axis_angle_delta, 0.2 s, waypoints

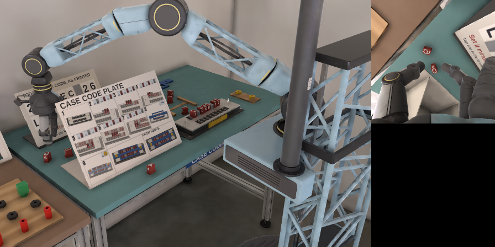R 675 604 96, 0 0 -100, 79 -62 0, 40, tips 0 -33 176, 30 122 159, 0 30 178, -30 124 157. Base. Camera -608 1047 830, 67 -56 -48, -64 -77 0

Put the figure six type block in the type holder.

position: -0.4 2.2 -2.4; rotation: 0.01 0.00 -1.00 10.7; gripper: 4.0; thumb: 0.0 0.0 0.0; index: 0.0 0.4 -0.3; middle: 0.0 0.0 0.0; ring: 0.0 0.0 0.0
base: 0.0 0.0 0.0
